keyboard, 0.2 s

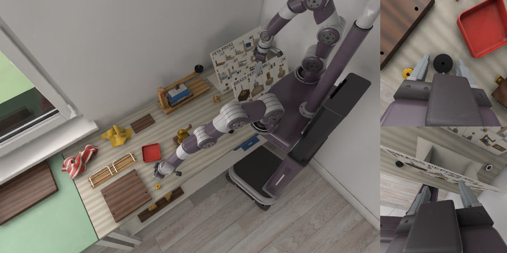R 316 1027 973, 0 100 0, 43 0 90, 72. L -282 1324 476, -42 88 20, 43 0 90, 68. Base. Camera 1345, -6 86 50, 100 7 0

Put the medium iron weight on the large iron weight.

-
